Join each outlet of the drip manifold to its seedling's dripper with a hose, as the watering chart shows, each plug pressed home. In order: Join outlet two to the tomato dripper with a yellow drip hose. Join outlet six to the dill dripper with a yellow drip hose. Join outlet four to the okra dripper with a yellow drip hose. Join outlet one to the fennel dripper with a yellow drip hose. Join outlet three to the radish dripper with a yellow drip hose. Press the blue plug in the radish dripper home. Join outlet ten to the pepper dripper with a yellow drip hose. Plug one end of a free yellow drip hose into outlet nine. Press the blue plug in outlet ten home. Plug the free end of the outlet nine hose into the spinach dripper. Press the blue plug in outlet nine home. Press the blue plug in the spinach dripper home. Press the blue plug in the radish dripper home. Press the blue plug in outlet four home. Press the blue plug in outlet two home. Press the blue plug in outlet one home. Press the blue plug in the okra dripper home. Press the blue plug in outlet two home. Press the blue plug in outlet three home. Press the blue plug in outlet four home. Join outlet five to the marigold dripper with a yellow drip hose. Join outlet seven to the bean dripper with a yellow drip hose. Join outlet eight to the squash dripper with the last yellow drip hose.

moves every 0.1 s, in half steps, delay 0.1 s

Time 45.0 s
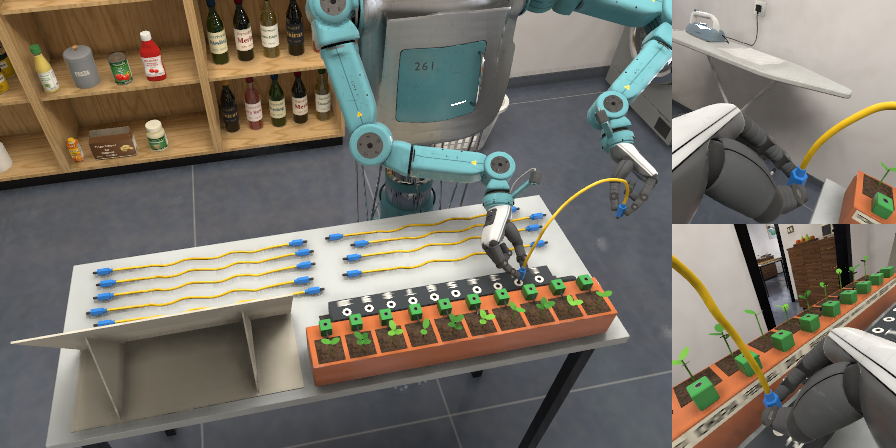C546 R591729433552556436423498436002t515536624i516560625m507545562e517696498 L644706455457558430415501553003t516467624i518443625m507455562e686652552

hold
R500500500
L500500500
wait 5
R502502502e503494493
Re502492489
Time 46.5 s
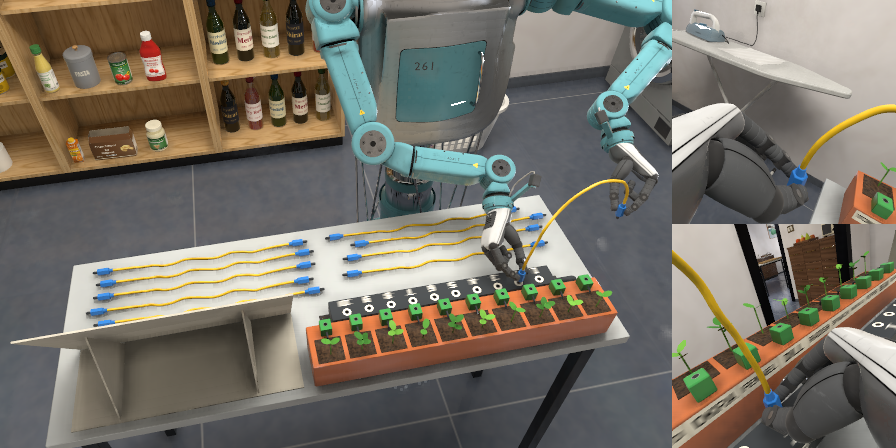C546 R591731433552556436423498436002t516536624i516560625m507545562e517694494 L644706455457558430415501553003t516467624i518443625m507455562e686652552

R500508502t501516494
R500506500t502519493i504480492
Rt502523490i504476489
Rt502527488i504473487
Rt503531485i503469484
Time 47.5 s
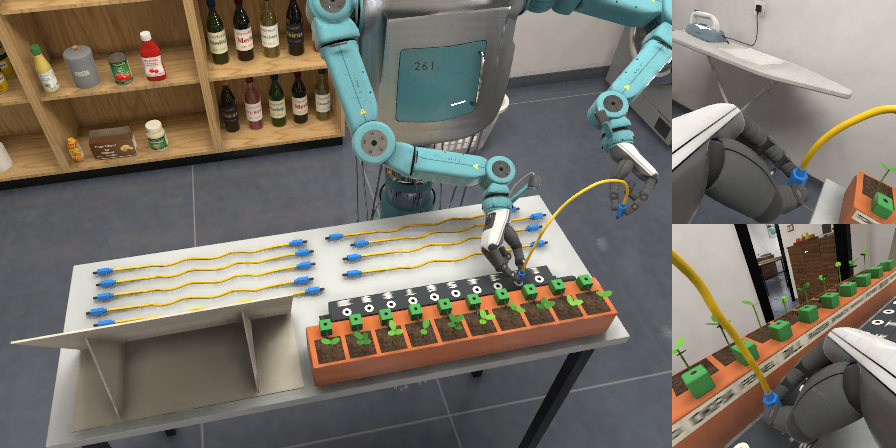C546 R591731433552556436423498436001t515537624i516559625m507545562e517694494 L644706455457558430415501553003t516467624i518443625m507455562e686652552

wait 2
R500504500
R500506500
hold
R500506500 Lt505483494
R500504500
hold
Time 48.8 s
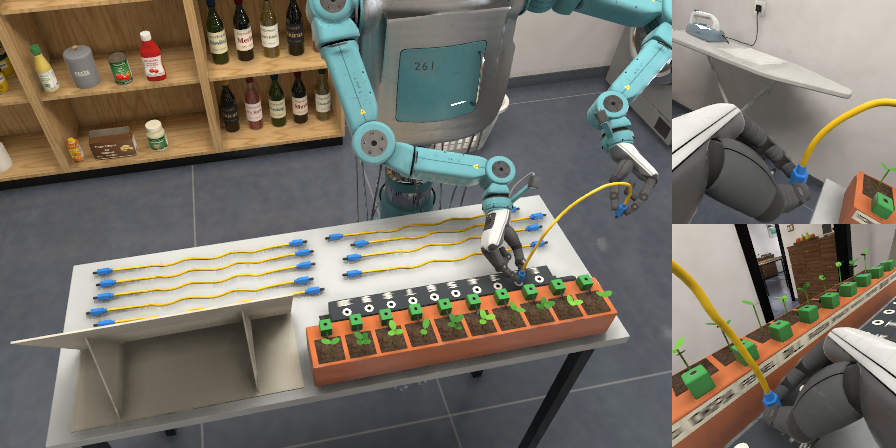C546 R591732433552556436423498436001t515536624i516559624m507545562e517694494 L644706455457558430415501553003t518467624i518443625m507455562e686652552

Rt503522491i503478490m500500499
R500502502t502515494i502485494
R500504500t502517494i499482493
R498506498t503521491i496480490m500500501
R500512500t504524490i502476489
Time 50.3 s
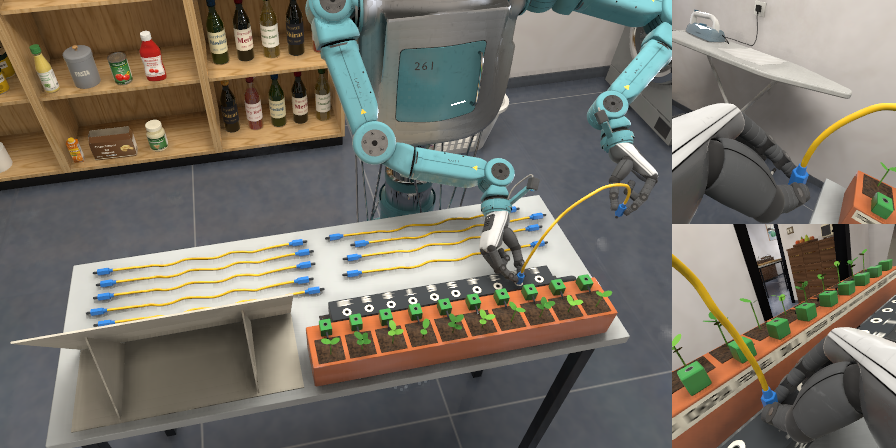C546 R591733433551556435423497437000t517537623i516558624m507545562e518694495 L644706455457558430415501553003t518467624i518443625m507455562e686652552

hold
R500510500500500500500
R500510500
R502512502
hold
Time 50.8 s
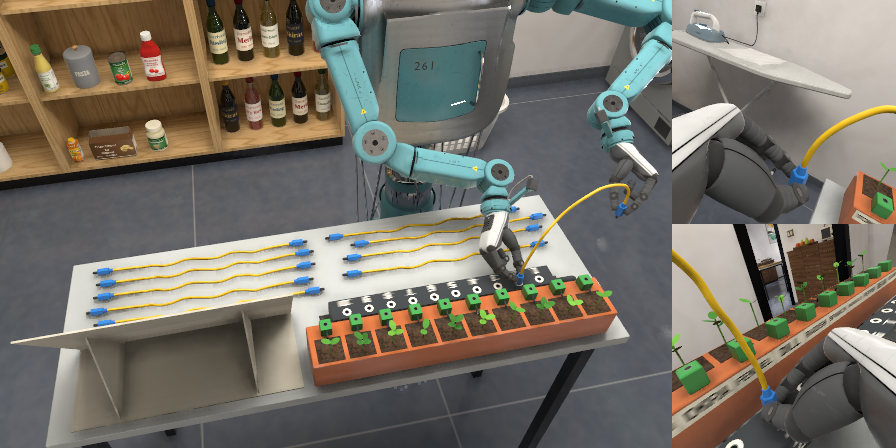C546 R591733433551555434423496437000t518538623i516558624m507545562e518694495 L644706455457557430415501553003t518467624i518443625m507455562e686652552

R500512502t502533483
R500512500500500502500
R502500498500500500500 Lt500483494
hold
hold
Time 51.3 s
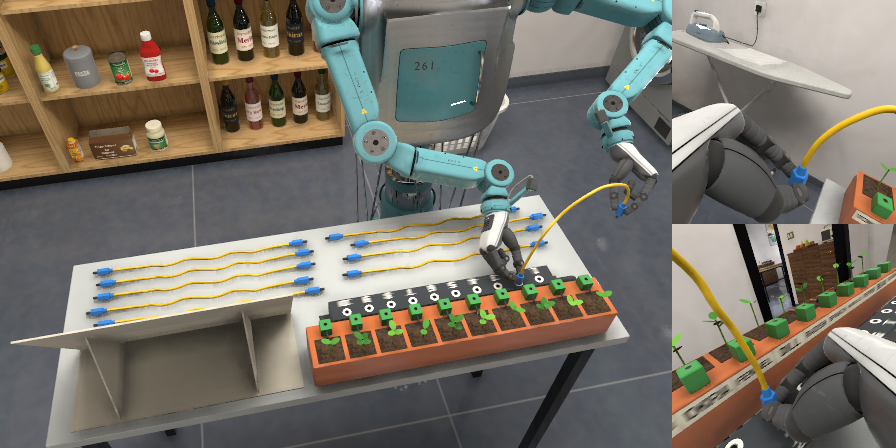C546 R591733433551555434423496437000t517537623i516557624m507545562e518694495 L644706455457558430415501553003t516467624i518443625m507455562e686652552

R500502500
hold
hold
Rt502533483i507468482
hold
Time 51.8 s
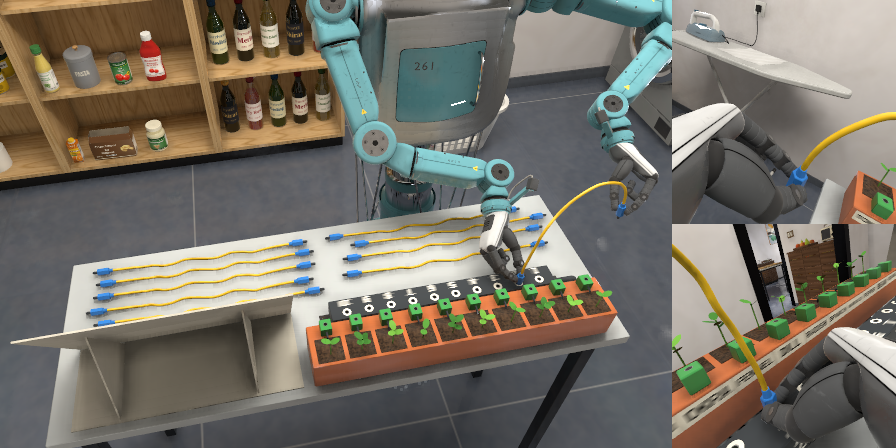C546 R591733433551555434423496437000t517537623i516557624m507545562e518694495 L644706455457558430415501553003t515467624i518443625m507455562e686652552

Lt504484495
R500500500
R500498500
hold
R500496500
R500494500
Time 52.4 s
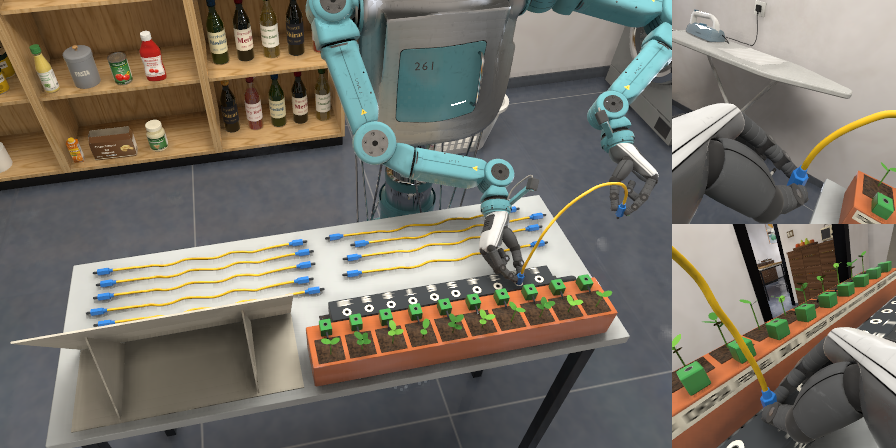C546 R591733433551555434423496437000t516537623i516557624m507545562e518694495 L644706455457558430415501553003t516467624i518443625m507455562e686652552

R502494500
R500500500
hold
hold
hold
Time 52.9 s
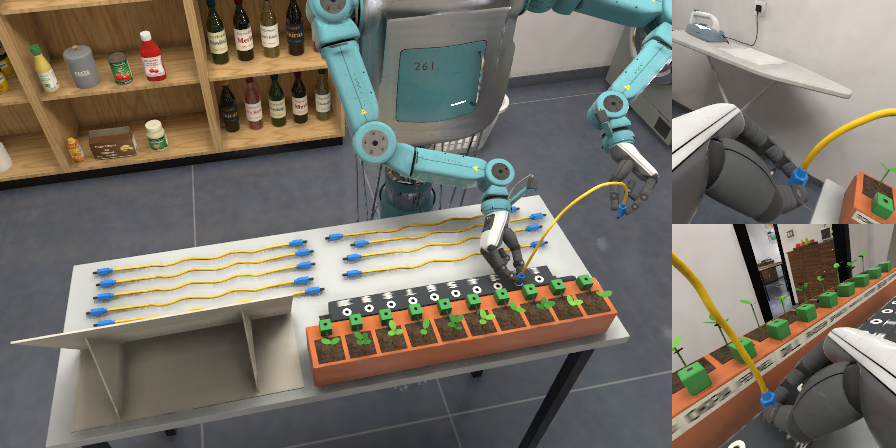C546 R591733433551555434423496437000t515538623i516557624m507545562e518694495 L644706455457558430415501553003t516467624i518443625m507455562e686652552

hold
hold
Rt503534483i507468482
Rt505526487i505476487
Rt506521490i504480490m500500501
R502502500t507518492i504482491m500499502
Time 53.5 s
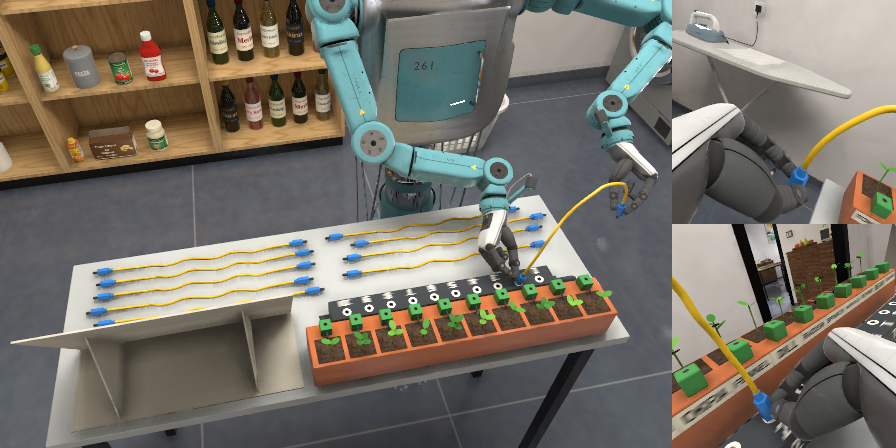C546 R590733434551555434422496437000t511546621i517553623m507545562e517695495 L644706455457558430415501553003t516467624i518443625m507455562e686652552

R502502498500500500500t506515493i503484492
R502500498t505510496i502488495m500499502
Rt505507498i502492497m500500502
Rt504502500i500496499m500500503
R500500500t504499501i500500501m500500503
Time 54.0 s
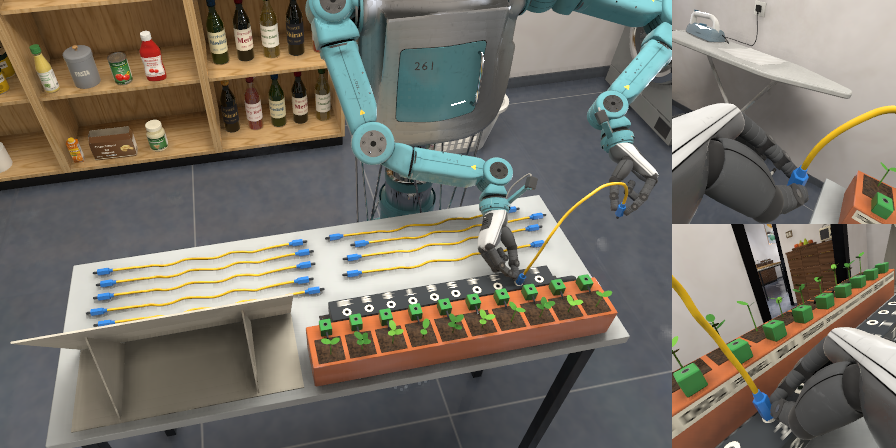C546 R590733434551555434422496437000t513544622i517553623m507544566e517695495 L644706455457558430415501553003t516467624i518443625m507455562e686652552

Ri499500500m500500504
hold
Rt502502500i500498500
Rt502501500i500499500m500500501
Rt502495501i500503501m499500502
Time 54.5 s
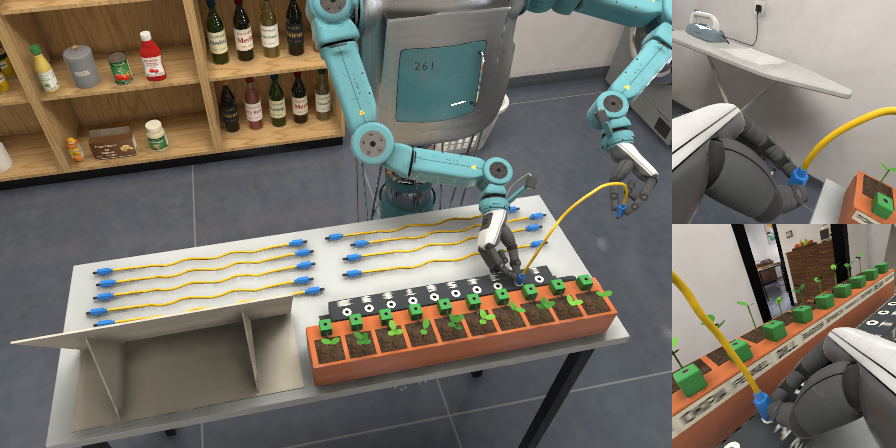C546 R590733434551555434422496437000t514542623i517554624m507544570e517695495 L644706455457558430415501553003t516467624i518443625m507455562e686652552

Rt502488502i499510501m499499503
Rt501485501i498513501m500499504
Rt501486501m500500502
Rt500493500i499505500m500500502
hold
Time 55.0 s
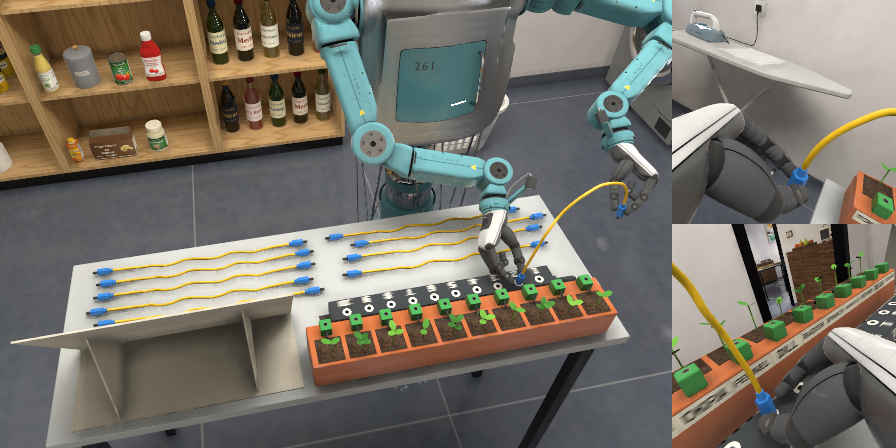C546 R590733434551555434422496437014t515526624i515567625m506543575e517695495 L644706455457558430415501553003t516467624i518443625m507455562e686652552

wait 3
R502502500 Lt504483494
R504502497
R506502497
R504500499
R499498504
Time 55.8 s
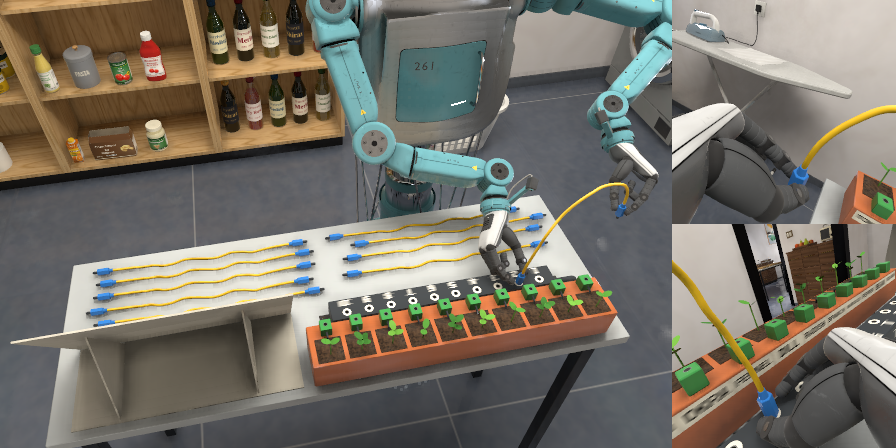C546 R591733433551555434422496437014t515526624i515567625m506543575e518695495 L644706455457558430415501553003t517467624i518443625m507455562e686652552

R496496509
R494496509
R492496510
R490494510
R488494512
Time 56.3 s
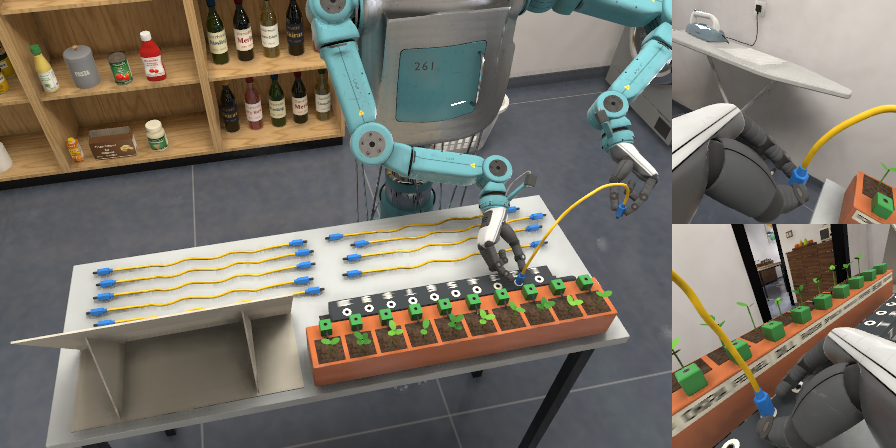C546 R589732436551555434422496437014t515526624i515567625m506543575e515696496 L644706455457558430416501553003t517467624i518443625m507455562e686652552

R486494515
R486492515
R484488513
R482484514
R478482514
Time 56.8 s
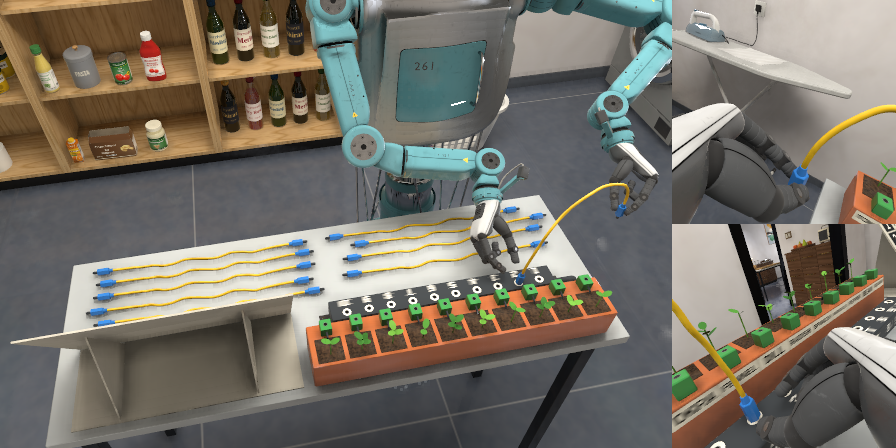C546 R585729440551555434422496437014t515526624i515567625m506543575e510697496 L644706455457558430416501553003t517467624i518443625m507455562e686652552

R475480517
R473480517e470514512
R472480515
R472480513
R474484511
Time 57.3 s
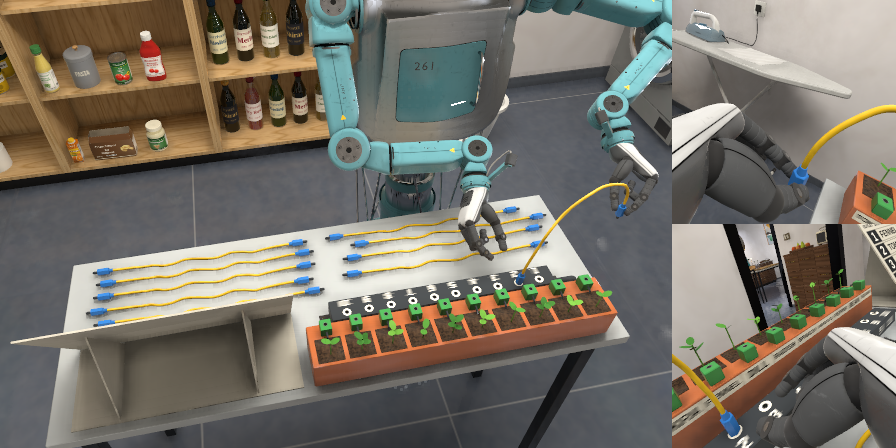C546 R578723444551555434422496437014t515526624i515567625m506543575e502700497 L644706455457557430416501553003t517467624i518443625m507455562e686652552

R473490509e474510511 Lt502483494
R475496507e475514517
R476498504e476510515
R476500502500498502500
R476500502
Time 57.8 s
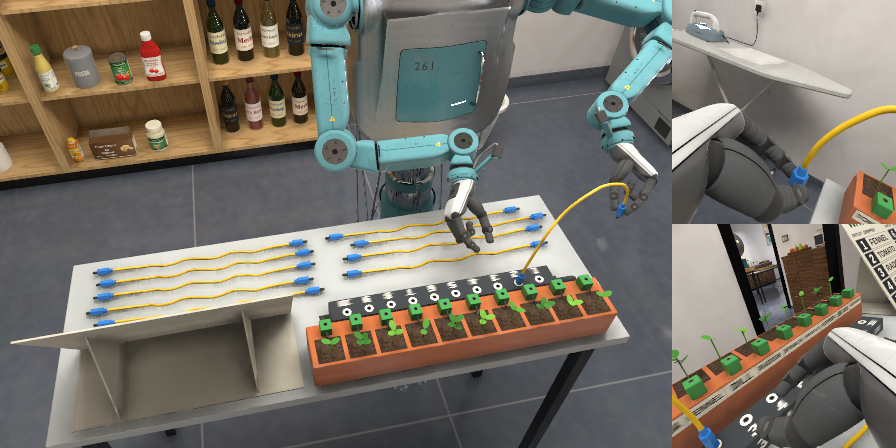C546 R572722446551555434423496437014t515526624i515567625m506543575e495702500 L644706455457558430415501553003t517467624i518443625m507455562e686652552

R476500502500498502500e477506508
R478500502501498504500e480508512
R476500502501498506500e480506512
R476500502501498506500e478504510
R476500501501498506500
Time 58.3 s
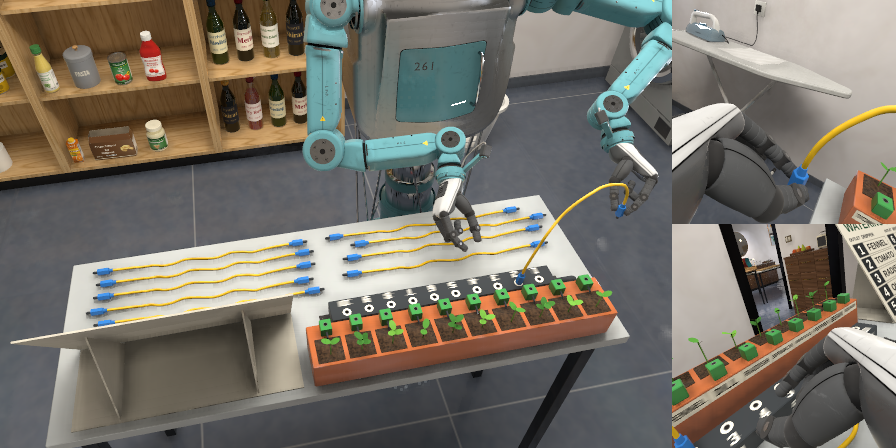C546 R564722447550558436424493435014t515526624i515567625m506543575e489703503 L644706455457558430415501553003t517467624i518443625m507455562e686652552

R478500500503496507500
R475500499503496507500
R476500501504496509500
R476500501504496509500
R478498500502494510500
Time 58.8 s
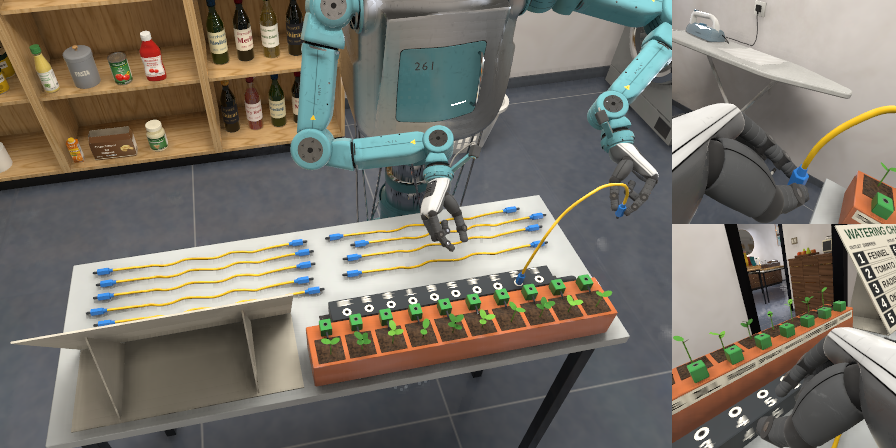C546 R558722447547564440427490432014t515526624i515567625m506543575e482702502 L644706455457558430415501553003t517467624i518443625m507455562e686652552

R478498500502494512500
R475500499505494513500
R475500499505494513500
R473500499505494513500e475486488
R473498499505494513500e475484486
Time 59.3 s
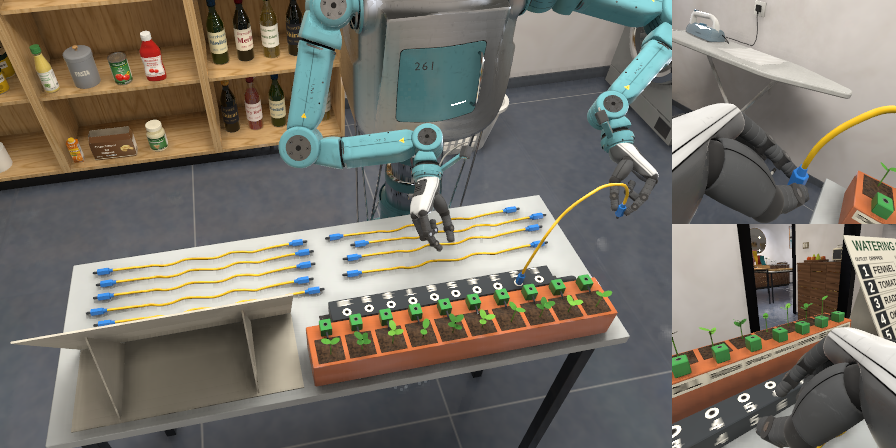C546 R551722448543571445433484427014t515526624i515567625m506543575e476700500 L644706455457558430415501553003t517467624i518443625m507455562e686652552

R475498499507492515500
R477498496507492515500
R477498496505492515500
R475498497505492517500
R475498499505490517500
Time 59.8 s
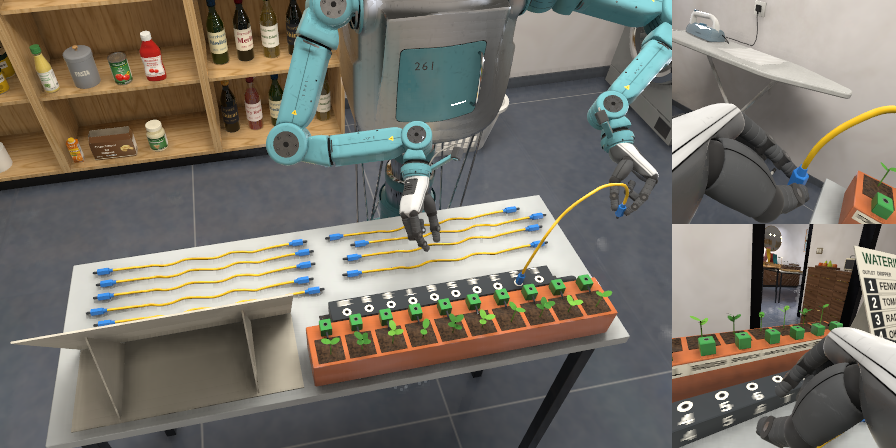C546 R544722447536580452441479422014t515526624i515567625m506543575e470696498 L644706455457558430415501553003t517467624i518443625m507455562e686652552

R475498499506490519500
R475500499508490519500
R477500496508490519500
R477498494506490521500
R477498496506490523500e485478485
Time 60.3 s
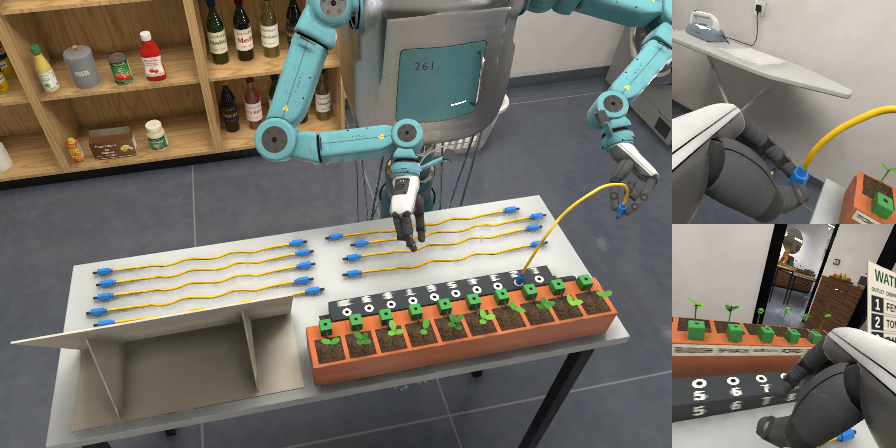C546 R537722447525588460453475415014t515526624i515567625m506543575e464692496 L644706455457558430415501553003t517467624i518443625m507455562e686652552

R475500497508490523500e485476485
R475500497508488521500e483478487
R475500495508488523500
R475500497509488525500
R475500497509488525500
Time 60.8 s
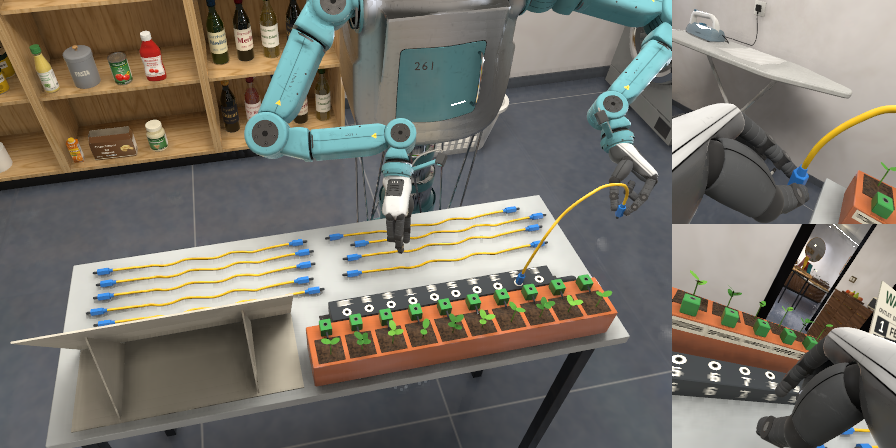C546 R530722446509595469469473409014t515526624i515567625m506543575e460686492 L644706455457558430415501553003t517467624i518443625m507455562e686652552

R475500497509488525500
R478500494508490521500
R489500496504494511500
hold
hold
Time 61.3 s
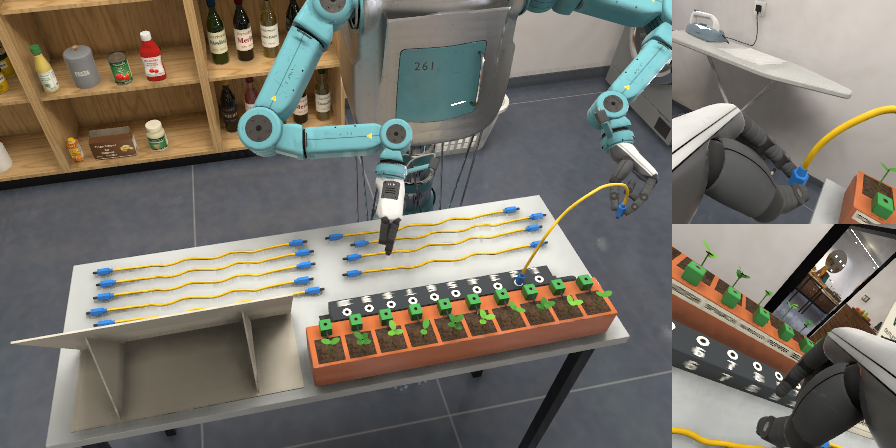C546 R525722446497597474479474406014t515526624i515567625m506543575e459683491 L644706455457558430415501553003t517467624i518443625m507455562e686652552

R489500498504494511500
R479502496508488523500
R474502493509486527500
R472502493509486527500 Lt501483494
R473502495509486529500
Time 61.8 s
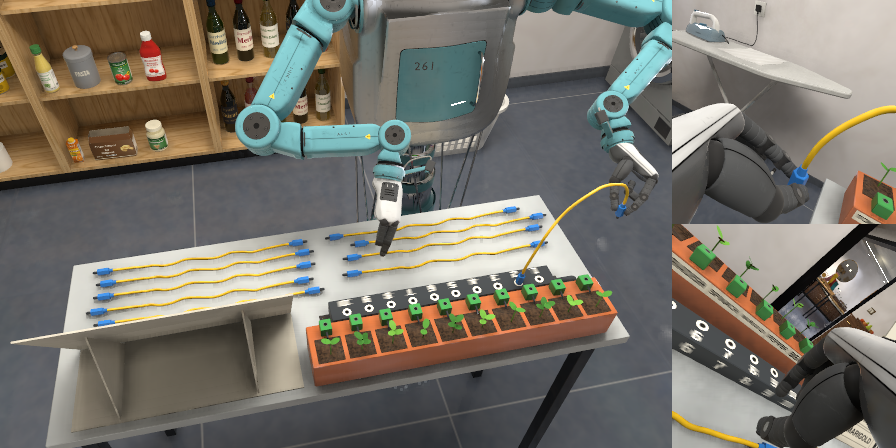C546 R520723445484596479491477403014t515526624i515567625m506543575e457680489 L644706455457558430415501553003t517467624i518443625m507455562e686652552

R475502497509486529500
R477502494509486529500e499480486
R475504495510486531500e499478486
R472504493512486530500e498482488
R475502495512486530500
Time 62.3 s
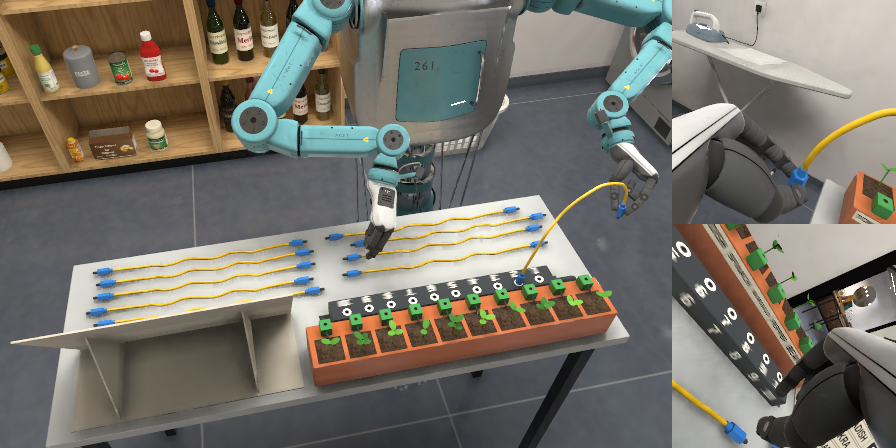C546 R512723444460590484510486401014t515526624i515567625m506543575e456675486 L644706455457558430415501553003t516467624i518443625m507455562e686652552

R479502496509486525500
R483502497508488519500
R487502496505492513500
R493500497502496510500
hold
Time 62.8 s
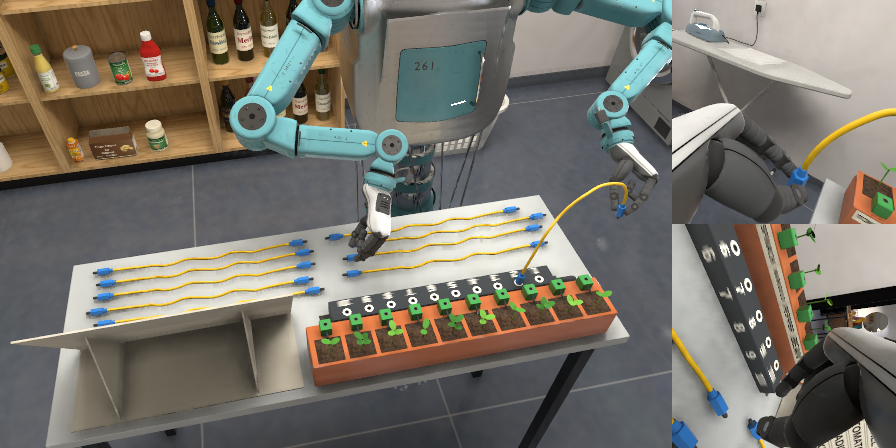C546 R507723443445582485521497402014t515526624i515567625m506543575e456673484 L644706455457558430415501553003t516467624i518443625m507455562e686652552

hold
hold
hold
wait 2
L492500489
L481500477500498502500
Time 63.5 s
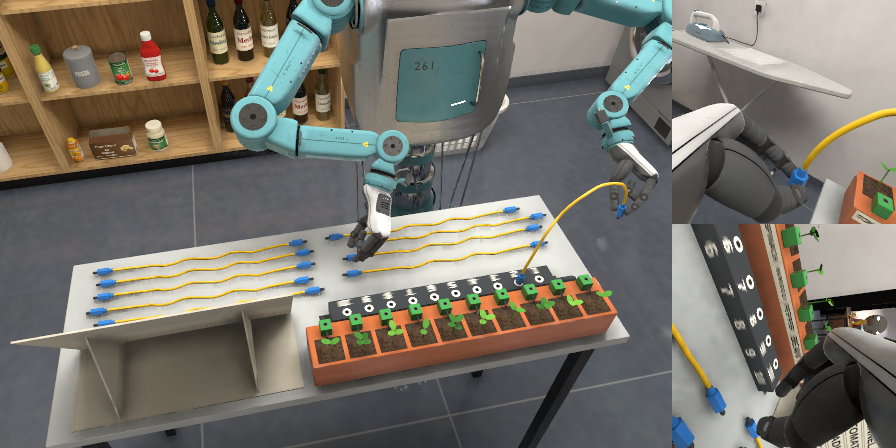C546 R507723443444582485521497402014t515526624i515567625m506543575e456673484 L644706454457558430416501553003t516467624i518443625m507455562e686652551

L475500464502496502500
L470500459502494502500t503483494
L466500451502494502500
L462500448503494504500e474538446
L459502445503492504500e468548447
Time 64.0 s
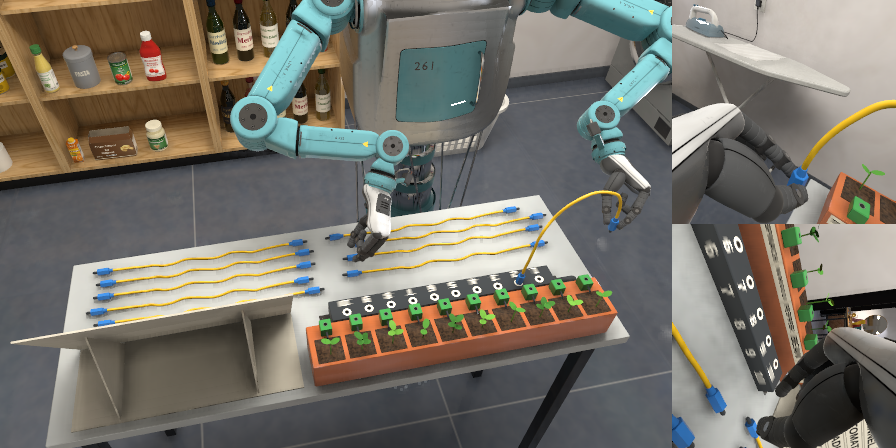C546 R507723443444582485521497402014t515526624i515567625m506543575e456673484 L635706443459558430413498550003t516467624i518443625m507455562e681659538

L457504447502492502500e461548446
L459502445500492502500e455542447
L461504446500490502500
L466510451500490500500t504481493i501518492
L471514457500492500500t504477491i502522490
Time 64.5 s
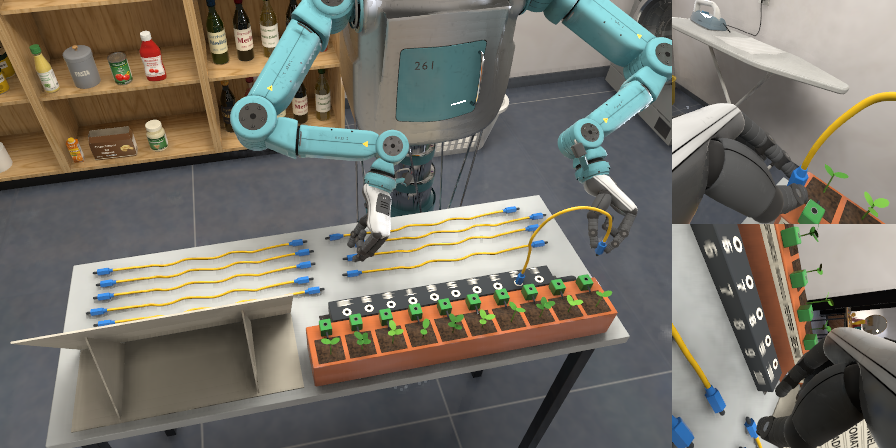C546 R507723443444582485521497402014t515526624i515567625m506543575e456673484 L624708427464558427409496541003t517467624i517443625m507455562e669669524

L482522469500494500500t503483494i501516494e463534476
R500500500 L488528480500494500500e470536489
L492526489t502481493i503517493e478528494
L494516491498498500500t501483494i503516493e485518497
L497510496e492512500
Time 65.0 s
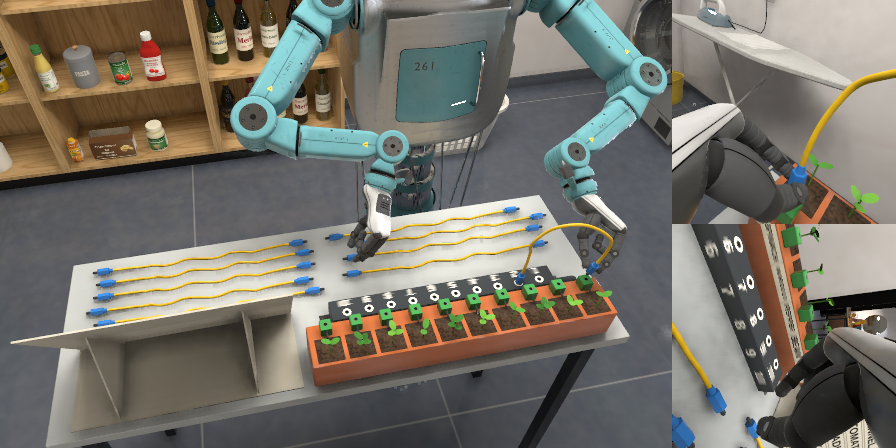C546 R507723443444582485521497402014t515526624i515567625m506543575e456673484 L621714423467558426408496538003t518466624i516442625m507455562e662676520

Li503516494e496504501
hold
hold
hold
L500500500497500496500
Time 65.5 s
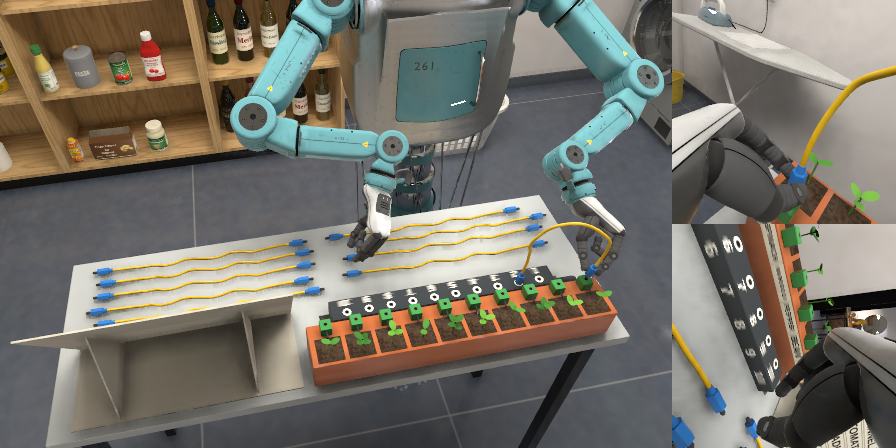C546 R507723443444582485521497402014t515526624i515567625m506543575e456673484 L621714423467558425408496538003t517466624i516442625m507455562e662677520

L498500500492500491500t500484494i502517493
L498502500490498488500e487522507
L498504502490498488500e486526511
L500504502492500489500e489520508
L500504500495500495500
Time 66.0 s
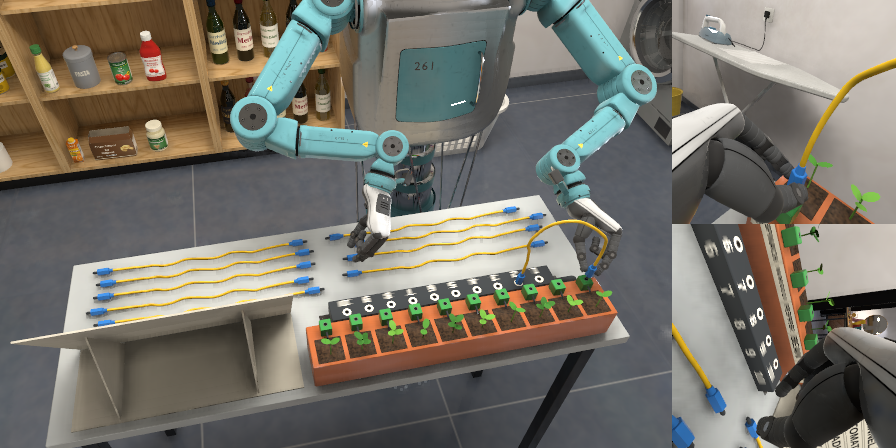C546 R507723443444582485521497402014t515526624i515567625m506543575e456673484 L621715423473555421408508538002t517466624i516442625m507455562e659681522

L500506500
L500508500
L498508500
L500510500
L500510500t499482494i503519493
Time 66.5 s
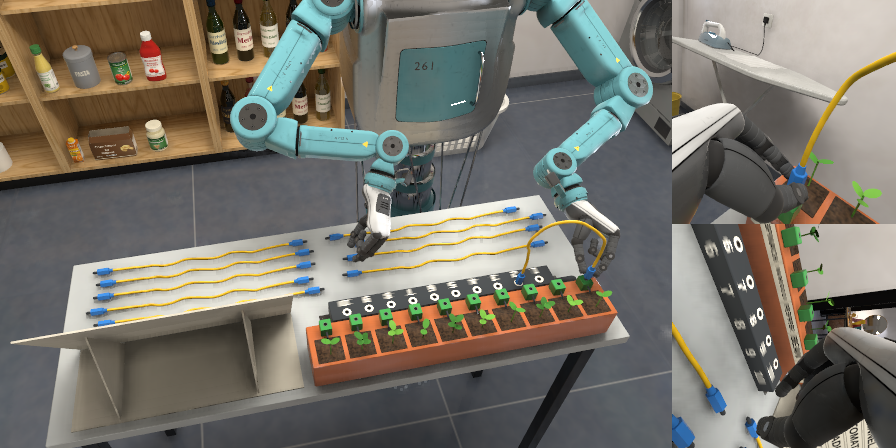C546 R507723443444582485521497402014t515526624i515567625m506543575e456673484 L621716423473554420408509537002t517466623i516442625m507455562e659682522

Lt499479492i504523490
Lt500475490i505526488
Lt501471487i506530485
Lt501468485i505532482
Lt502465482i507535479
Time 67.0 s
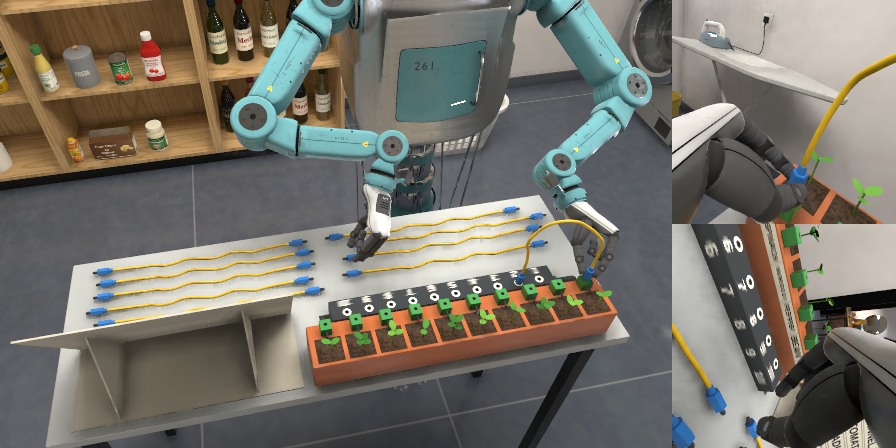C546 R507723443444582485521497402014t515526624i515567625m506543575e456673484 L621717423473554420408509537002t516466624i516443625m507455562e658682522

L500506500
L500508500
hold
L500504500
L502504498
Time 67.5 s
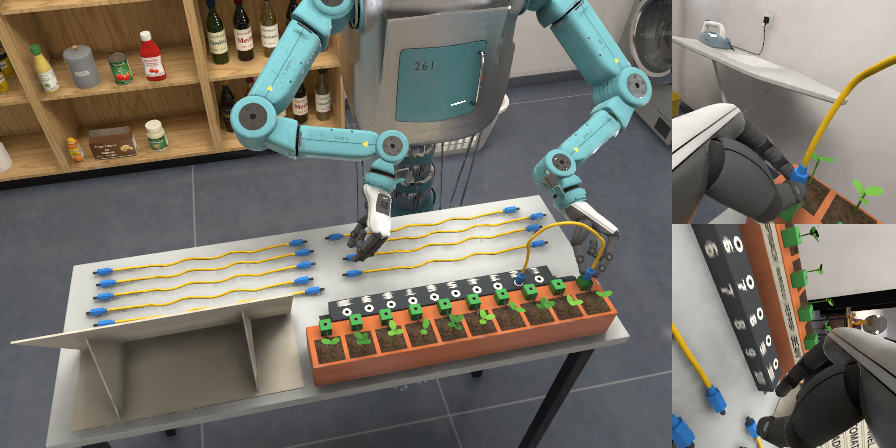C546 R507723443444582485521497402014t515526624i515567625m506543575e456673484 L621717423473554420408509537001t516465623i516443625m507455562e658682522

hold
L498502498
hold
hold
L500500498
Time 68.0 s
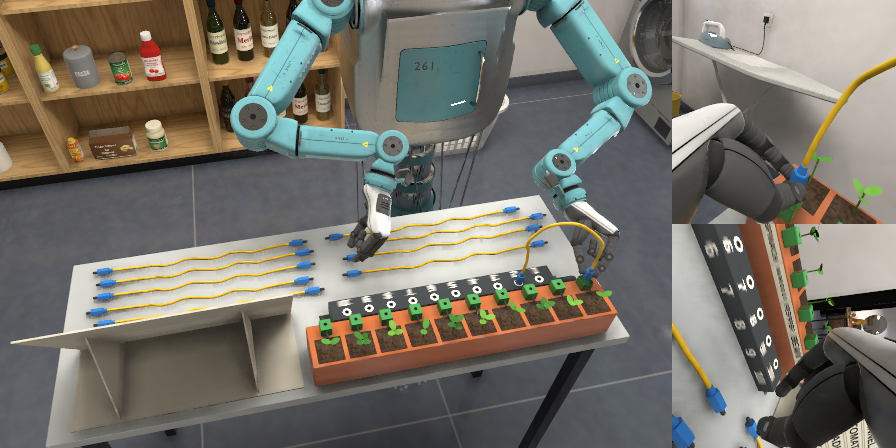C546 R507723443444582485521497402014t515526624i515567625m506543575e456673484 L621717423473554420408509537001t516465623i516443625m507455562e658682522

L498500500
L498504500
L498506500t502470485i507533481
L500506500t500475489i505528486
L500508500t501471487i506531483
L498508500t502468484i507534480
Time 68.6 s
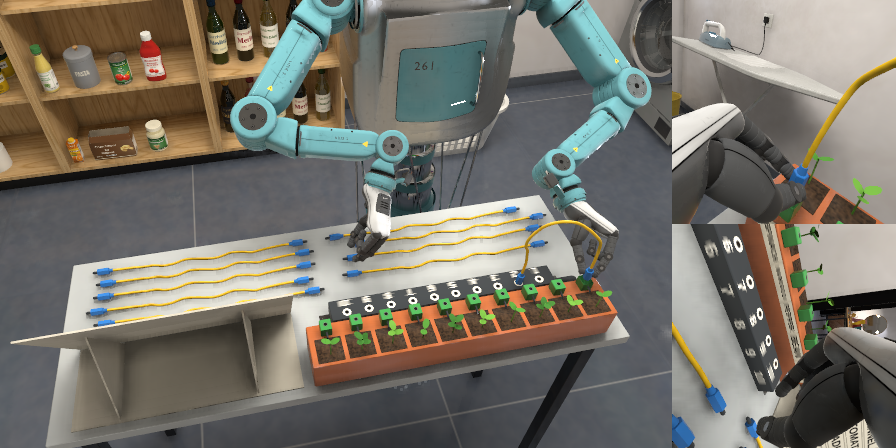C546 R507723443444582485521497402014t515526624i515567625m506543575e456673484 L620717423473554420408509537001t515465623i517443625m507455562e658683522

L500506500t502466483i507536478
L502504500
hold
L502506500
L502508500
L502510500
hold
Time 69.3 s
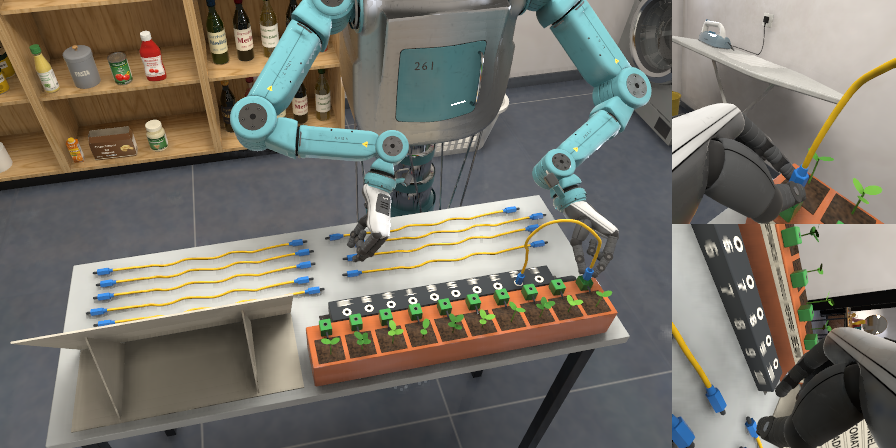C546 R507723443444582485521497402014t515526624i515567625m506543575e456673484 L621717423473554420408508537001t515465623i516443625m507455562e658683523

L504508499
L504506499
hold
L502508500
hold
L502510500
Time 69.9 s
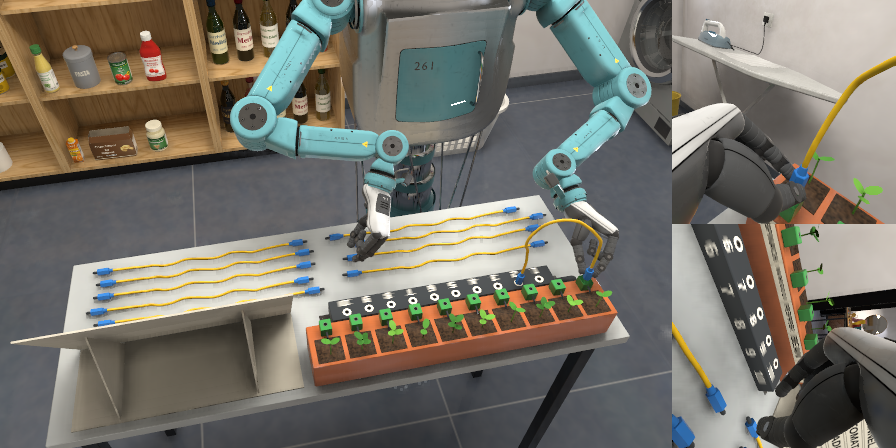C546 R507723443444582485521497402014t515526624i515567625m506543575e456673484 L621717423473554420408508537001t515465623i516443625m507455562e658683523

hold
L504506497
hold
L502508500
hold
L502510500
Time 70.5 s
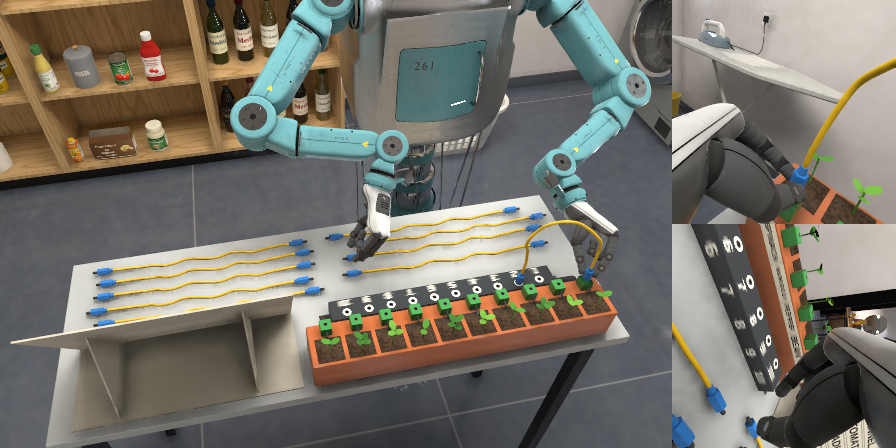C546 R507723443444582485521497402014t515526624i515567625m506543575e456673484 L621717423473554420408508537001t515465623i516443625m507455562e658683523

hold
L502510498
L501506496
L502506498
L500508500
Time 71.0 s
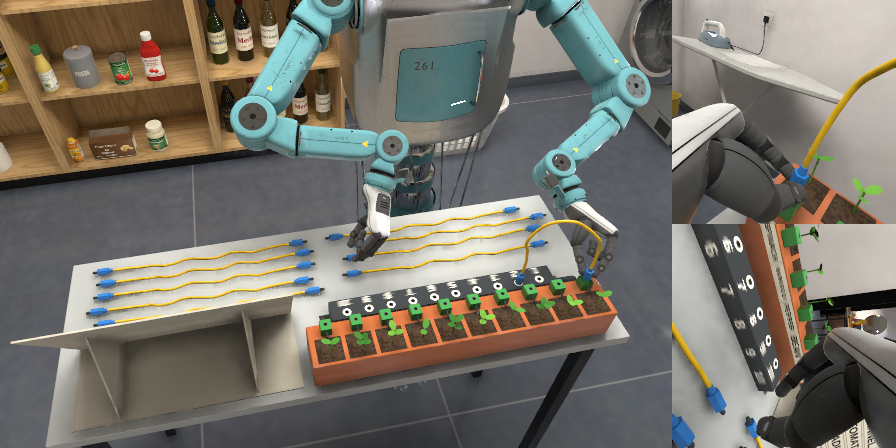C546 R507723443444582485521497402014t515526624i515567625m506543575e456673484 L621717423473554420408508537001t515465623i516443625m507455562e658683523

hold
L502510500
hold
L500508498
L500506498
hold
L500508500
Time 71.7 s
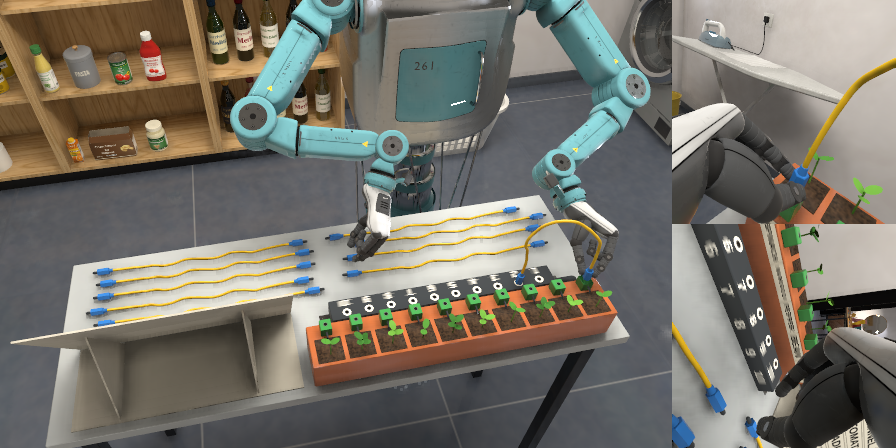C546 R507723443444582485521497402014t515526624i515567625m506543575e456673484 L621717423473554420408508537001t515465623i516443625m507455562e658683523

hold
L500510500
L500510498
L498506498
L500506500
L500508500
hold
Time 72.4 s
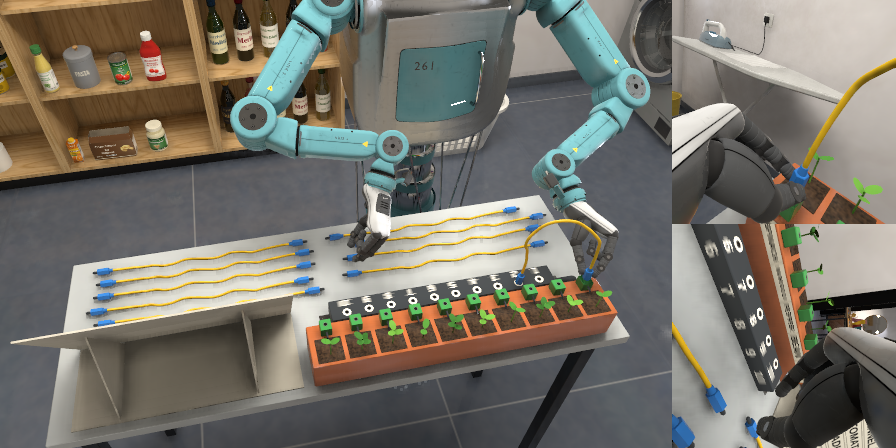C546 R507723443444582485521497402014t515526624i515567625m506543575e456673484 L621717423473554420408508537001t515465623i516443625m507455562e658683523

hold
L500510500
L498508498
L498506500
L500506502
hold
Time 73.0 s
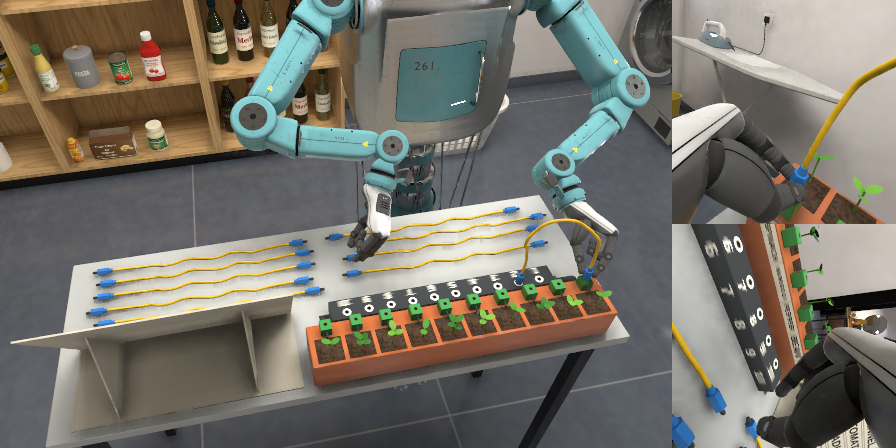C546 R507723443444582485521497402014t515526624i515567625m506543575e456673484 L621717423473554420408508537000t515465623i516443625m507455562e658683523

L500508500
L500510500
hold
L498508500
L500506500
L502506500
L502508500
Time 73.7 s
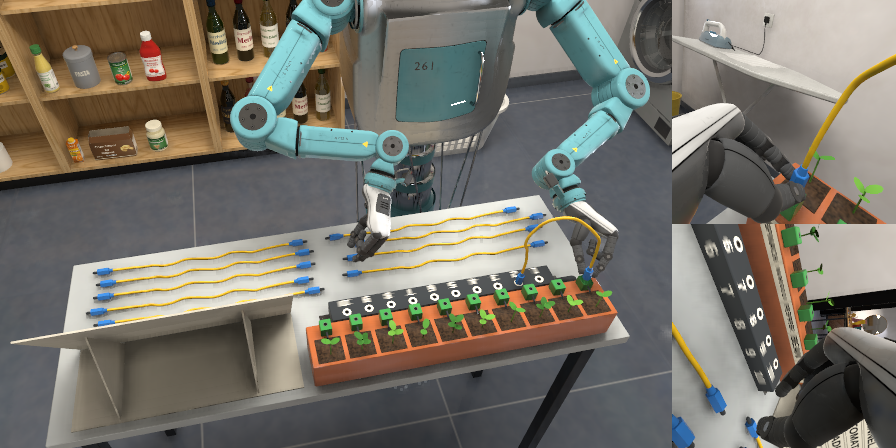C546 R507723443444582485521497402014t515526624i515567625m506543575e456673484 L621717423473554420408508537000t515465623i516444625m507455562e658683523

hold
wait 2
L502506502
L502506500t501467483
hold
L502508498
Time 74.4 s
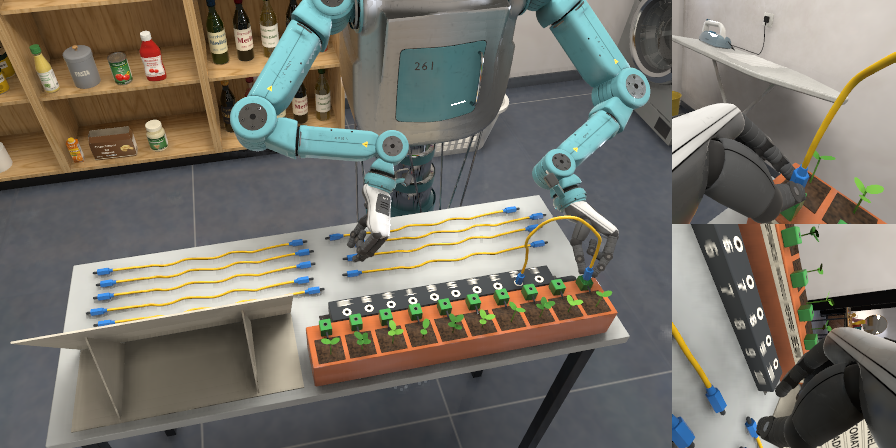C546 R507723443444582485521497402014t515526624i515567625m506543575e456673484 L621717423473554420408508537000t515465623i516444625m507455562e658683523

hold
L502510500
L502508500
L506506499
hold
